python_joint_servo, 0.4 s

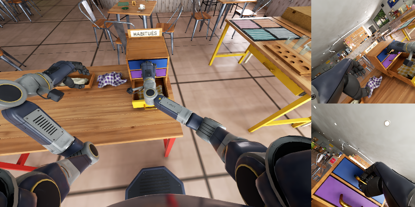R joints 8 42 -63 70 -59 -49 92, 694 -1 212, 85 0 -53, 53 1 85, 0, tips 16 42 122, 22 50 123, 4 50 123, -13 53 121, -27 56 109. L joints 23 34 8 119 42 -97 -23, 502 260 323, 46 -17 -87, -82 30 -49, 40, tips 15 -19 124, 21 -74 125, 4 -74 125, -12 -75 122, -28 -77 109. Torso joints 591. Base. Head -6 54. Camera 108 -6 662, 58 -6 -82, -10 -100 0
right.servo_j([0.134, 0.730, -1.101, 1.228, -1.024, -0.860, 1.602])
right.gripper.move(0.000)
right.move_thumb(0.016, 0.042, 0.122)
right.move_index(0.022, 0.050, 0.123)
right.move_middle(0.004, 0.050, 0.123)
right.move_ring(-0.013, 0.053, 0.121)
right.move_little(-0.027, 0.056, 0.109)
left.servo_j([0.393, 0.600, 0.141, 2.077, 0.734, -1.699, -0.403])
left.gripper.move(0.040)
left.move_thumb(0.015, -0.019, 0.124)
left.move_index(0.021, -0.074, 0.125)
left.move_middle(0.004, -0.074, 0.125)
left.move_ring(-0.012, -0.075, 0.122)
left.move_little(-0.028, -0.077, 0.109)
torso.move(0.591)
base.move(0.000, 0.000, 0.000)
head.move(-0.098, 0.949)

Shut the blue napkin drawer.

right.servo_j([0.128, 0.738, -1.094, 1.221, -1.016, -0.858, 1.601])
right.move_thumb(0.020, 0.070, 0.108)
right.move_index(0.020, 0.040, 0.118)
right.move_middle(0.004, 0.049, 0.122)
right.move_ring(-0.012, 0.051, 0.120)
right.move_little(-0.027, 0.054, 0.108)
left.servo_j([0.393, 0.599, 0.141, 2.079, 0.734, -1.700, -0.403])
left.gripper.move(0.041)
left.move_middle(0.004, -0.075, 0.125)
left.move_ring(-0.012, -0.074, 0.122)
left.move_little(-0.027, -0.077, 0.109)
